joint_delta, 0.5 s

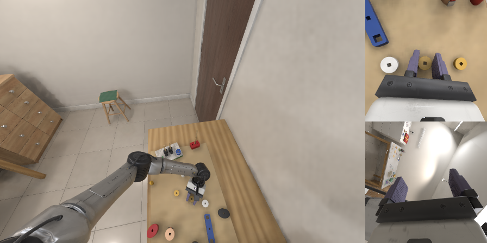R joints 139 6 9 103 143 -54 102, -157 -241 988, -85 49 -20, -41 -35 84, 94. L joints 47 13 -90 72 -88 91 -121, 330 25 37, -71 0 -71, 0 100 -1, 31. Torso joints 489. Base. Head 25 51. Camera 229 32 833, 57 27 -78, 43 -90 0

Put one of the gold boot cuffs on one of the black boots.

L522552529554530508546495 B500500500
